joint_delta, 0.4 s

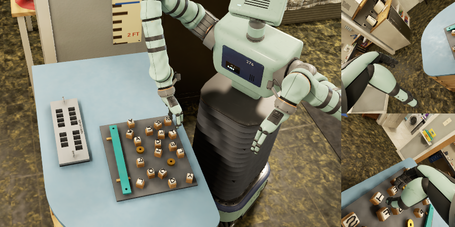R joints 144 52 -146 126 -113 -5 -133, 426 -83 103, 0 0 -100, 33 94 0, 32, tips 13 18 104, 17 62 105, 4 62 105. L joints 90 89 -37 115 125 -113 87, 484 284 336, 0 0 -100, -100 0 0, 81, tips 13 10 103, 18 -89 104, 3 -90 105. Torso joints 179. Base. Camera 1359 541 1308, -57 -39 -72, -63 77 8

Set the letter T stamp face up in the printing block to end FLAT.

R373563608501444616438501t500500500i500500500m500500500 L500501500500500500500500 B500500500
